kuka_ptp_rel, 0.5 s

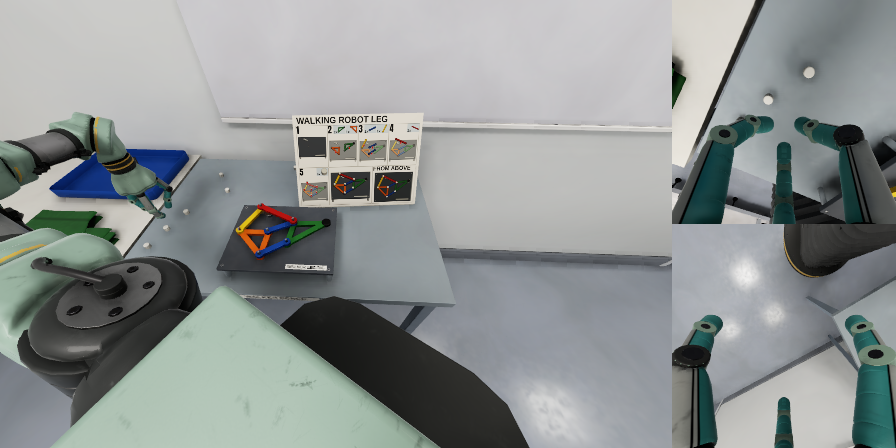R joints 116 59 -82 113 -122 144 128, 383 -302 350, 0 0 -100, 56 83 0, 142, tips 0 -82 147, 71 41 147, -71 41 147. L joints 73 105 -89 74 -108 91 -55, 196 745 95, 0 -1 -100, 100 7 0, 29, tips 0 22 146, 19 -11 147, -20 -11 147. Torso joints 351. Base. Head 33 50. Camera 88 44 582, 54 35 -76, 54 -84 0

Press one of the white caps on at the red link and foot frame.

R: PTP_REL {A1 0.02, A2 0.11, A3 0.01, A4 0.07, A5 0.01, A6 0.01, A7 -0.03}
L: PTP_REL {A1 -0.06, A2 -1.65, A3 -5.49, A4 -3.49, A5 5.52, A6 -5.75, A7 -0.89}
L: GRIP(28.9)
